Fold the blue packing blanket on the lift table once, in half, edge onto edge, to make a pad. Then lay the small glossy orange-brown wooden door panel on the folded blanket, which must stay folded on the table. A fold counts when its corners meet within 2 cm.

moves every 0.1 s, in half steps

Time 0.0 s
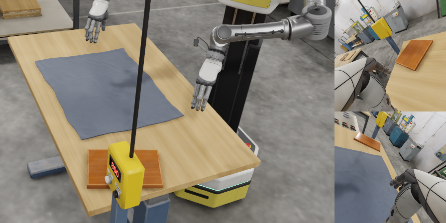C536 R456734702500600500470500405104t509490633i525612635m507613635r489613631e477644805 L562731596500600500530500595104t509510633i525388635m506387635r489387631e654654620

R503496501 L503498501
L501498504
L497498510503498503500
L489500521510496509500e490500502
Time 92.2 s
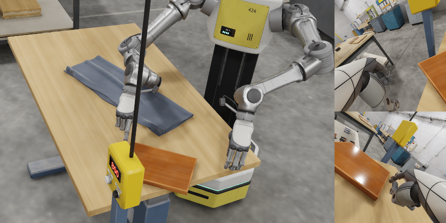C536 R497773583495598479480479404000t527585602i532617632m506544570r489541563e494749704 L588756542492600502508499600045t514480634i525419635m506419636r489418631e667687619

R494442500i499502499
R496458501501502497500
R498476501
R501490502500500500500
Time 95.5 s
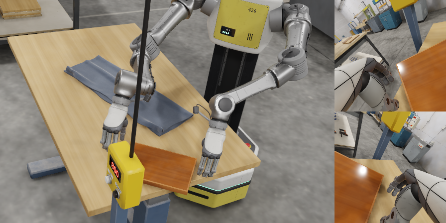C536 R491770564508600499462502407056t512511634i525583636m506583635r489583631e508730677 L568770546492600502509498600045t514480634i525419635m506418636r489418631e647698621

Rt500501500m500499500
Rt500511499i499492499m500496499
Rt500502500i500499500m500499500
R504506500t501504500 L501506504
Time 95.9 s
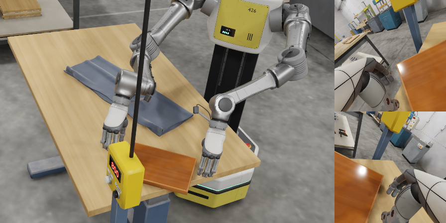C536 R491770564508600498462501408042t514520634i524578635m506580635r489582631e508730677 L568770546492600502509499600045t514480634i525419635m506418636r489418631e647698621

R507518502 L500520504
R509530501m500501500 L498530505501500502500
R509534501499500498500 L493534505
R513528500 L491526505
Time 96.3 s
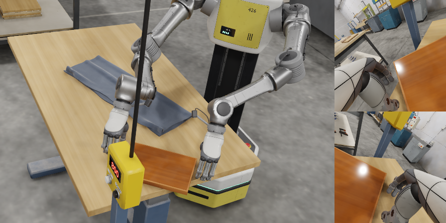C536 R492776564509600498462501407045t514520634i525581636m506581635r489582631e510732676 L567776546491600503509498600045t514480634i525419635m506418636r489418631e645702622

R517514500 L488514507
R521502499 L484502508
R521496499 L484498508
R521496499 L486496507
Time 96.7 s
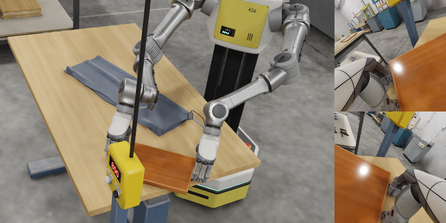C536 R496778563509600498462501408045t514520634i525581636m506581635r489582631e511733676 L564778547491600502509498600045t514480634i524419635m506418636r489418631e641704624

R521496499 L484496508
R521496499 L482496509t500499500
R520496497
hold
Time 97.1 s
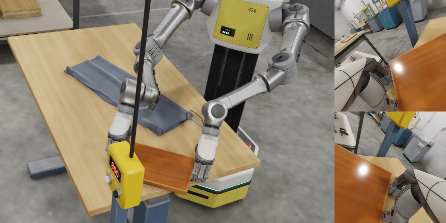C536 R496778563508600498462501408044t514521634i523582636m506581635r489582631e512734676 L563778546492600502509498600046t513481634i524419635m506418636r489418631e640705624

Ri502499500 Li502500501
Ri503499500 L485498512
R520494497 L485494512t500498499
R520484497e509482490 L485484512i503500500e478490508
R520466497e509466490 L485468512e478476508
R521448499t500499500e511454489 L485448512e479464508
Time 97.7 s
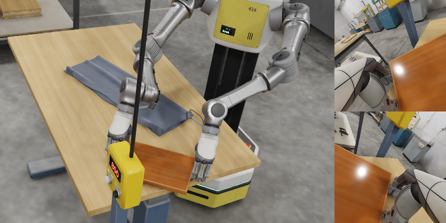C536 R496776563508600499462502408044t514521634i524582636m506581635r489582631e511731676 L563776546492600502509499600045t514480634i524418636m506418636r489418631e640702624

R523436500497498499500i503499499e513448489 L486436514e481458507
R523438498e513448489 L486438514i503501499e479458508
R522446496e514450486 L486448514e478464508
R522452496i504498500e517452487 L485454512t500498500e478468508
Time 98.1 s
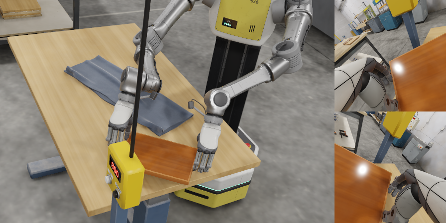C536 R496765563508600498462502408044t514521634i524582635m506581635r489582631e511721676 L563765546492600502508499600045t514480634i525418635m506418636r489418631e640691624

R522450496e515450488 L485452512e478466508
R522446496e515448488 L485446512e478462508
R523448498i504497500e515450488 L486448514e478464508
R523448498t500498500e515450488 L486448514e478464508
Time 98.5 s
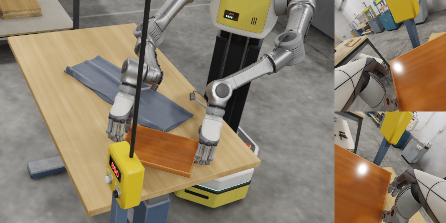C536 R496756563508600498461502408044t514521634i524582635m506581635r489582631e511712676 L563756546492600502508498600045t514479634i525418635m506418636r489418631e640682624

R523452498t500498501e517450487 L486454514t500499500i502502500e476468511
R522462496i504497500e519456487 L485464512e474476512
Re517474487
Rt500498500
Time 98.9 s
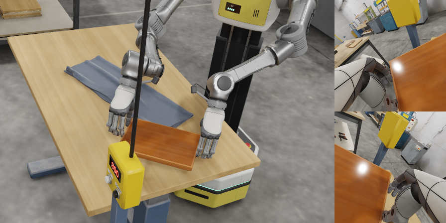C536 R496750563508600498461502408044t514521635i525582635m506581635r489582631e511704676 L563750546492600502508498600045t514480634i525419635m506418636r489418631e640675624

hold
hold
Li503502501
R523488500 L484490514
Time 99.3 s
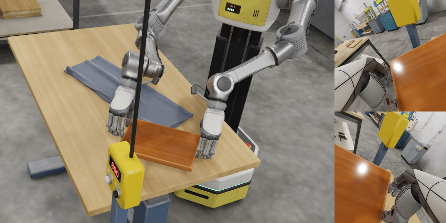C536 R496750563508600499461502408045t514520634i525581635m506581635r489582631e511705676 L563750546492600502508498600045t514480634i525419635m506418636r489418631e640676624

R522490513497498499500 L479490525
R518492532497500499500 L472492540499504503500
R512496555497502497500 L463496561501508502500
R508498574499504496500 L457498574501512502500t500498500i502501499
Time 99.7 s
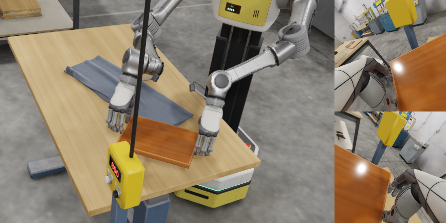C536 R494750570507600498458501409044t514521634i525581636m506581635r489582631e506710683 L561750551493600502510499600045t514480634i525419636m506418636r489418631e642675623

R505502588499506496500 L452500584501512504500
R504502590499506496500t500498499i504497500 L452502588501512504500e491498504
R503506593499506496500 L451504591501512504500e482498504
R503506593499506498500t500497500 L451504591501512504500t500497500e479498506
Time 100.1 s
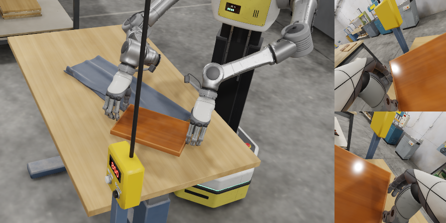C536 R490751587507600497453501412044t514521634i525581636m506581635r489582631e496720701 L556752564493600502516499599045t514480634i525419635m506418636r489418631e644673622

R503506593501506497500 L451504593503512503500e477506507
R503504593500506496500 L451502593503512503500e478508508
R503506593500506496500i504497499 L451504593501514504500e476508509
R503506593499508496500 L450504594501514504500
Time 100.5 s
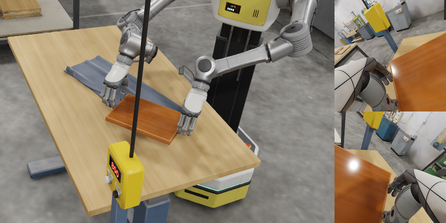C536 R486754607507600496446500416045t514520634i525581636m506581635r489582631e490726720 L550754580493600503524499597045t514480634i525419635m506418636r489418631e643673623

R503506593499508496500 L450506594501512504500
R503506593499506496500 L450506594501512504500
R502508591501506497500e487510580 L450506595503512503500
R502508591501506497500e488506581 L448504596503512503500
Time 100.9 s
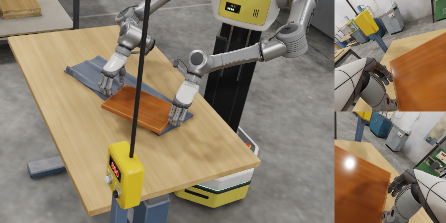C536 R481756631506600496439500421045t514520634i525581635m506581635r489582631e487730739 L542757598493600504533499594045t514480634i524419635m506418636r489418631e639676624

R502506591499506496500e493506584 L448504596501512504500i503502500
R502506591499508496500e500506585 L449504598501512504500
R502508591499508498500i504496500e504502584 L450504600501512504500
R502508591499508498500 L450504600503512503500t501497499
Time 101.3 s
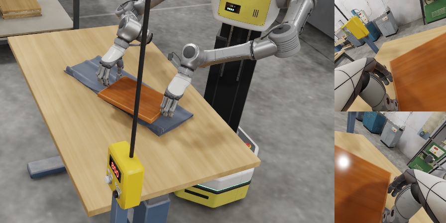C536 R477759651506600496433501426045t514520634i525581635m506581635r489582631e485730759 L535759614493600504540499592045t514480634i525419635m506418636r489418631e633678627

R502508591499506496500 L450506600503512503500e444510527
R504506590499508496500 L450504600501512504500
R501506589499508496500 L450504600501514504500
R501508587497508499500 L451506602503512503500
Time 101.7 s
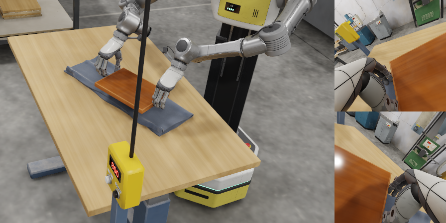C536 R473761672506600496427501432045t514520634i524581635m506581635r489582631e488728780 L528762630494600504548499588045t514480634i525419635m506418636r489418631e626680631

R502514580497506499500 L453512597503510503500i504502500
R505522571497506499500 L456520589501510504500e448524539
R509534548497504497500t500498501 L465532571501508504500
R514542525 L473540553503506503500
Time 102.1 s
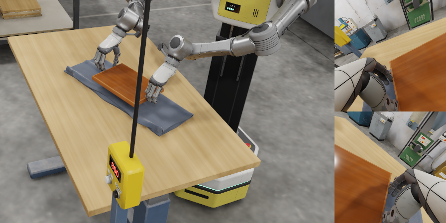C536 R470765688505600495423501436045t514520634i524581636m506581635r489582631e495727796 L522766642494600504552499585045t514480634i525419636m506418636r489418631e618685636

R517540504 L482538537
R519530493497498499500i505496500 L485526527
R519520489 L486518525
R519514489 L488512524i503502499
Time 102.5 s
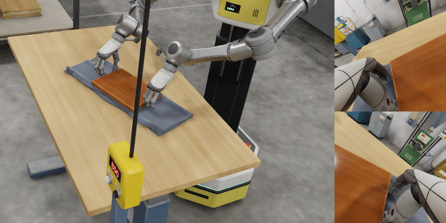C536 R469774691506600496422502437045t514520635i524581636m506581635r489582631e498730798 L521775645495600505553499585045t514480634i525419636m506418636r489418631e617691639

R519506489t500499499 L488504524
L488498524
Ri505496499
Lt500498500i503503500
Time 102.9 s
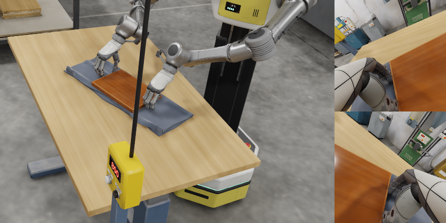C536 R469776691505600495422501437045t514520634i525581636m506581635r489582631e499730798 L521776645494600505553499585045t514479634i525418635m506418636r489418631e617692639

R517498489t499497500i506498499m500501500r500501500 Lt500500501i503501500m500498500r500498500
R511496494t499493500i506502499m500505500r500505500 L494496517t499504501i503497501m500495500r500495500e491496505
R501494502t498488500i507506500m500508500r500508500 L504494509t499509500i503492501m500492500r500492500
R493490509t498486500i506509500m500508500r500508500e487480511 L513490500t498512499i503489500m500493500r500492500
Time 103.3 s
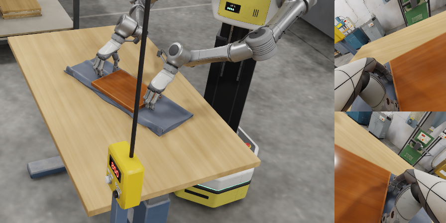C536 R469776692506600494423501437058t512512634i528586635m506588635r489589631e499730799 L522775645494600506554498584055t513484634i526414636m507412636r489411631e618691638

R485482516t498489499i505509500 L521484488t498512499i503489500
R481460522t500499500 L525462480t499505500i502493500r500498500
R481438522t501503500i496502500 L525438482t500499500i498500500
R489422521t501505500i494499500 L524422491i497503500e520442473
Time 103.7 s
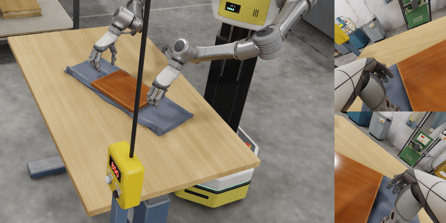C536 R465768695506600494423501436068t512508634i531593635m506591635r489592631e496723803 L525768642493600506554499584068t512492634i528406636m507409636r488408631e623686634

R496416523t500503500i494498500 L525416497e519438476
R502416523 L525416504e514436480
R508420522 L522420509
R509436518 L519436510
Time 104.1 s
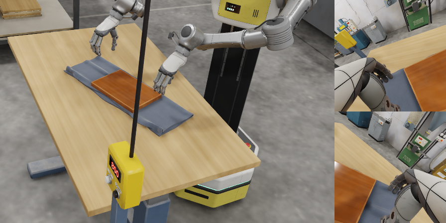C536 R465750700506600493423501436064t512511634i525591635m506591635r489592631e491713807 L530750642493600506554499584065t512490634i525409636m507409636r488408631e627673629

R507452512 L514452508
R505474507 L510474505
hold
hold
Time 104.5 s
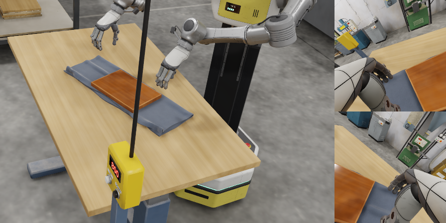C536 R465745701506600494423501436064t512511634i525591635m506591635r489592631e490710809 L532746643493600506554499584065t512490634i525409636m507409636r488408631e629669628

R501498502
hold
hold
hold
